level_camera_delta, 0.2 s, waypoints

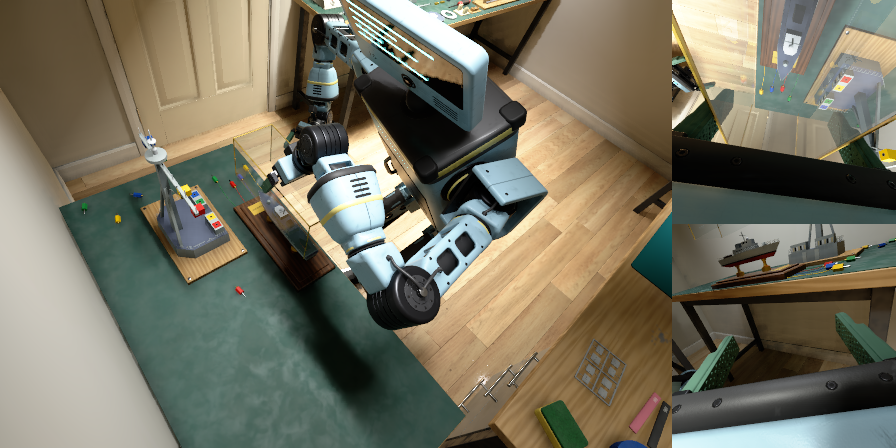R 29 908 982, -32 0 -95, -95 -1 32, 108. L -7 636 589, -29 88 36, -78 0 -63, 106. Base. Camera 889, 13 80 59, 99 -17 0

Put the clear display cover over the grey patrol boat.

R500500500 L502513499500499500490 B500500500
